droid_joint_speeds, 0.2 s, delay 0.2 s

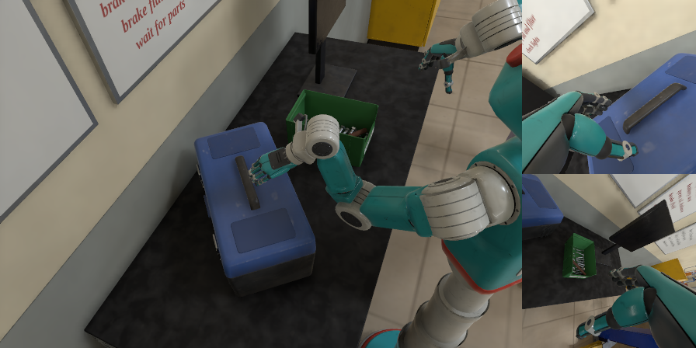R joints 126 8 -69 100 -88 111 -88, 251 41 1432, 0 0 -100, 100 0 0, 63, tips 10 -8 81, 14 69 82, 3 70 83, -8 70 80, -19 69 68. L joints 40 13 31 125 148 114 -152, 292 370 1285, 36 7 -93, -8 -99 -11, 54, tips 10 1 82, 14 -63 83, 3 -63 83, -8 -63 81, -18 -63 71. Torso joints 615. Camera -214 512 1902, 62 -15 -77, -34 -93 -9

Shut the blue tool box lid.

[0.00, 0.00, 0.00, 0.00, 0.00, 0.00, 0.00, 0.00, 0.000, 0.000, 0.000, 0.000, 0.000, 0.000, 0.000, 0.000, 0.000, 0.000, 0.000, 0.000, 0.000, 0.000, 0.000, 0.00, 0.00, 0.00, 0.00, 0.00, 0.00, 0.00, 0.13, 0.000, 0.000, 0.000, 0.000, 0.000, 0.000, 0.000, 0.000, 0.000, 0.000, 0.000, 0.000, 0.000, 0.000, 0.000, 0.000]
